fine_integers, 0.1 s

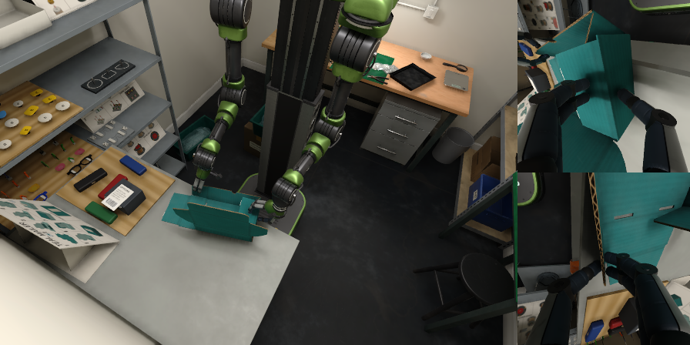R 416 -205 852, 36 -12 -93, 91 28 31, 1, tips 0 -9 146, 12 8 147, -12 9 146. L 416 101 885, 13 -63 -76, 6 77 -63, 40, tips 0 29 146, 12 -28 147, -12 -28 147. Base. Camera 959 331 1979, -55 -24 -80, -48 88 6
41599,-20464,85233,16876,21946,1739,124,0,-939,14560,1151,841,14740,-1152,949,14646,41563,10142,88491,250,28224,-10098,3973,0,2885,14584,1151,-2814,14653,-1151,-2782,14678,0,0,0

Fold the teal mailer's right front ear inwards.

41688,-20474,85177,16736,22017,1595,0,0,-1039,14560,1151,877,14601,-1151,449,14646,41526,10148,88278,254,28250,-10057,3663,0,2860,14523,1151,-2126,14552,-1152,-2761,14679,10,1,0
